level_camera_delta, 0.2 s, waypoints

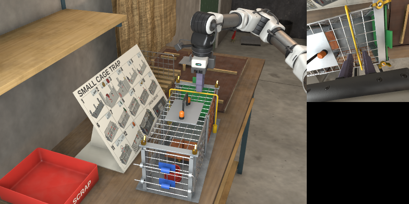R 150 544 1021, 0 100 0, 30 0 95, 24. Base. Camera 732, -1 51 86, 100 2 0

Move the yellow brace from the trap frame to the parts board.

R499504500 B500500500
